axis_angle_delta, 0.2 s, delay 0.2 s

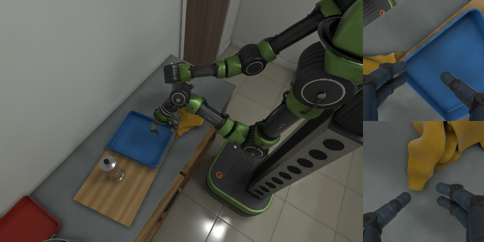R 559 86 81, 0 -1 -100, -11 99 -1, 37, tips 0 -28 146, 12 27 146, -12 27 146. L 472 333 143, 0 0 -100, 56 83 0, 50, tips 0 34 145, 12 -33 146, -12 -33 147. Base. Camera 184 694 978, 26 -45 -85, -84 -55 4

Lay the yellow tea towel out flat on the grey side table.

right position: 0.0 0.0 -1.3; gripper: 3.8; thumb: 0.0 0.0 0.0; index: 0.0 0.0 0.0; middle: 0.0 0.0 0.0
left position: 0.0 0.0 -1.3; gripper: 5.0; thumb: 0.0 0.0 0.0; index: 0.0 0.0 0.0; middle: 0.0 0.0 0.0
base: 0.0 0.0 0.0
